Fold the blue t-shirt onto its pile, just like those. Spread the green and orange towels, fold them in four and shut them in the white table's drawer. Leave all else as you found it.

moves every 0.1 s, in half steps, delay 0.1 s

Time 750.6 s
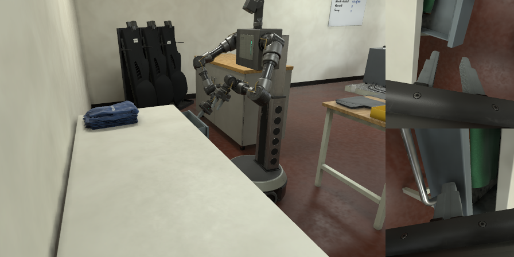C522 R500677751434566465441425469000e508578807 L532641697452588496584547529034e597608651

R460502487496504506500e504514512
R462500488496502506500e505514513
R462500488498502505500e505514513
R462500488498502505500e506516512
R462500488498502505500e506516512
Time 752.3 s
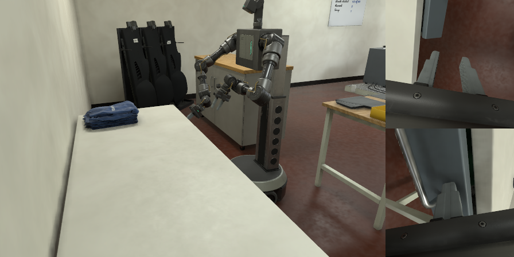C522 R479677744425556464449417476000e512587813 L532641697453588496584547529034e597608650

R487500496499500503500e507510505
R487500496e506510504
R487500496e506510504
R487500496e506510504
R489500497499500503500e505508502
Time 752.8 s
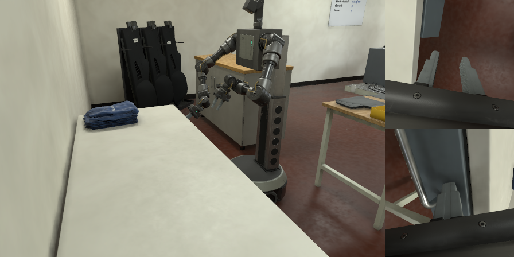C522 R475677743425555464450417477000e513590814 L532641697452588496584547529034e597608650

R494500496
hold
R497500499
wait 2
R495500498
R492500497
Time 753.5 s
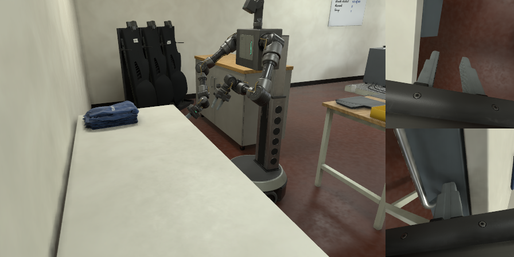C522 R474677742424554464451416477000e514591814 L532641697452588496584547529034e597608650

R491500496
R492500497
hold
hold
hold
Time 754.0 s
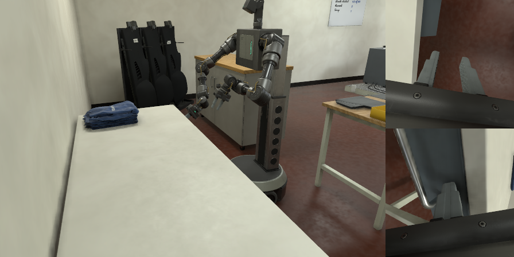C522 R473677742424554464451416477000e514591814 L532641697453588496584547529034e597608650

R496500500
R493500499
R490500498
R489500497
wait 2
R509492504500500500500
R528482511
